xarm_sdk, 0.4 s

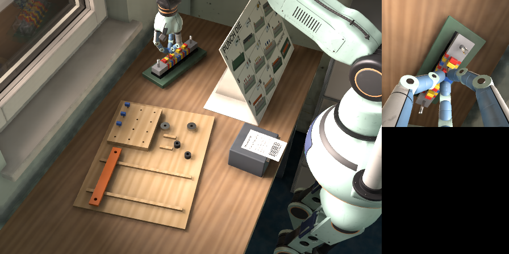R 639 -172 105, -1 0 -100, 96 -27 -1, 6, tips 0 -9 146, 11 6 146, -10 5 147. Base. Camera 85 963 1149, 25 -61 -75, -92 -40 1
arm.set_servo_cartesian([639.0, -172.4, 104.9, -179.5, -0.1, 74.1])
arm.set_gripper_position(34)
arm.move_thumb(0.0, -9.3, 146.0)
arm.move_index(10.8, 6.2, 146.3)
arm.move_middle(-9.6, 5.2, 146.7)
base.move(0.0, 0.0, 0.0)

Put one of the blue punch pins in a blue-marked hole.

arm.set_servo_cartesian([640.2, -174.6, 94.4, -179.6, -0.1, 74.2])
arm.set_gripper_position(0)
arm.move_thumb(0.0, -5.1, 144.1)
arm.move_index(2.5, 3.1, 142.3)
arm.move_middle(-1.2, 2.1, 142.5)
